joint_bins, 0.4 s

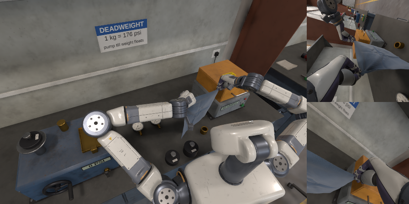R joints 116 68 -86 122 74 -74 51, 524 -257 1218, 26 2 -97, 96 10 26, 0, tips 15 48 124, 23 55 127, 5 44 124, -13 47 122, -28 49 109. L joints 124 38 -93 130 66 -56 26, 464 1 1217, 65 4 -76, -27 95 -18, 0, tips 14 -49 122, 23 -52 126, 5 -45 124, -13 -47 121, -27 -49 109. Torso joints 708. Base. Camera -92 311 1854, 68 -18 -72, -24 -97 1

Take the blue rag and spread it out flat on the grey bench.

128 128 128 128 128 128 128 0 128 128 128 128 128 128 128 128 128 128 128 128 128 128 128 128 128 128 128 128 128 128 0 128 128 128 128 128 128 128 128 128 128 128 128 128 128 128 128 128 128 128
